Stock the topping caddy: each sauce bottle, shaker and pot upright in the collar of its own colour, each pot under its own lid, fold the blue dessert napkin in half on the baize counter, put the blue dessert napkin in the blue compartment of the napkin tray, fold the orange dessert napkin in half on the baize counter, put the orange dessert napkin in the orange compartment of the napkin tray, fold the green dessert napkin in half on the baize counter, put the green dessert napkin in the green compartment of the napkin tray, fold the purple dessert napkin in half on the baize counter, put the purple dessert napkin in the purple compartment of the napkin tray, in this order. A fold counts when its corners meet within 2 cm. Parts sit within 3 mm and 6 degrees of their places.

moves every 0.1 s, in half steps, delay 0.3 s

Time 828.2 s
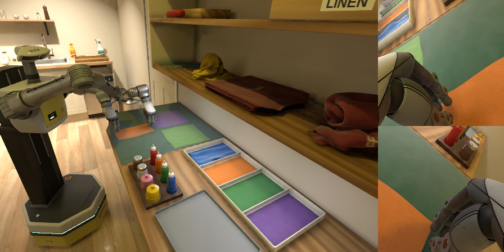C527 R382662545500600499557499418006t517539634i525562635m507562636r489543572e371565497 L433665576494600505438492578006t517461634i526438636m506438635r489456571e363641651

L500496500
hold
hold
L498502494498500498500
L495506488496500496500
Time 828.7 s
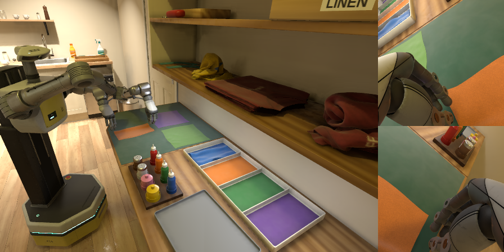C527 R378660546500600499557499418006t517539634i525562635m507562636r489543572e371564498 L434664578493599508438490578006t517461634i526438636m506438635r489456571e364639651

L495510482494502496500
L497514480494502494500
L499516478492500493500
L499520478492500493500
L497522482494500494500
L495520488
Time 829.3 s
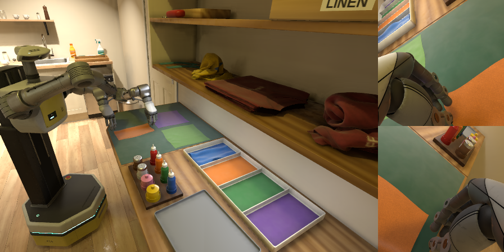C527 R378660546500600499557499418006t517539634i525562635m507562636r489543572e371564498 L434666575497600503438495579006t517461634i526438636m506438635r489456571e362644651

L495516492
L498510496
hold
L498500498
hold
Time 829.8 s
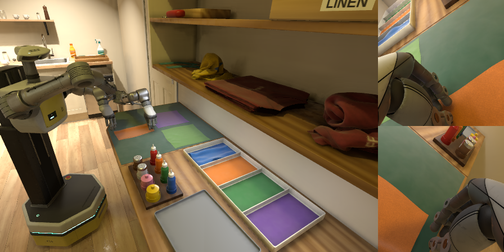C527 R378660546500600499557499418006t517539634i525562635m507562636r489543572e371564498 L434672572500600500438500578006t517461634i526438636m506438635r489456571e360648650

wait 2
L498500498
L498502498
L498502498
L498502498
hold
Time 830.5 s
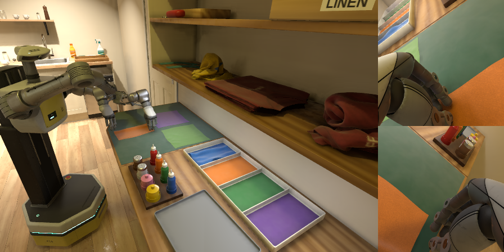C527 R378660546500600499557499418006t517539634i525562635m507562636r489543572e371564498 L434673571500600500438500578006t517461634i526438636m506438635r489456571e360648650

L496502500
L494502502
L492502505
L490502505
L490502505
L490502505
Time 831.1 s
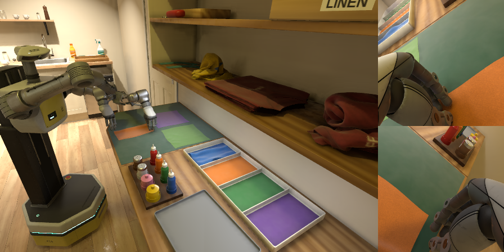C527 R378660546500600499557499418006t517539634i525562635m507562636r489543572e371564498 L434673572500600499438501579006t517461634i526438636m506438635r489456571e360649651

L492502505
Li500501499
hold
L498500500
hold
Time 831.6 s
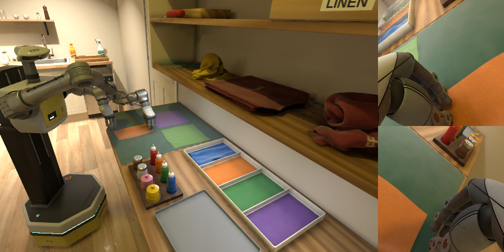C527 R378660546500600499557499418006t517539634i525562635m507562636r489543572e371564498 L432673573500600499438501579006t517460634i526438635m506438635r489456571e359649652

hold
R500500504 L498490500
R501500512 L496480502m501500501
R501500520 L494470506i500500501
R502498526502500500500 L491466515
R500502530 L484470525500502502500
R498504532 L478478535500506502500m499500499
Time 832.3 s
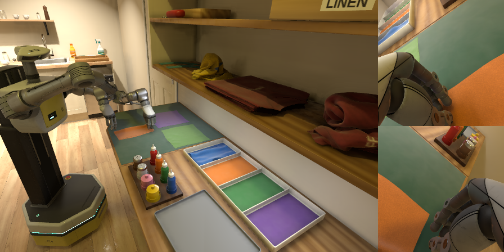C527 R379660549500600499557499418006t517539634i525562635m507562636r489543572e371565500 L432670574500600500438500579006t517460634i526439635m507438636r489456571e359647653

R498504534 L477482544500506500500
R498502536 L477482544500506500500
R496502532 L480482537
R498502524 L484486531500504502500
R499502516 L487490523500504500500
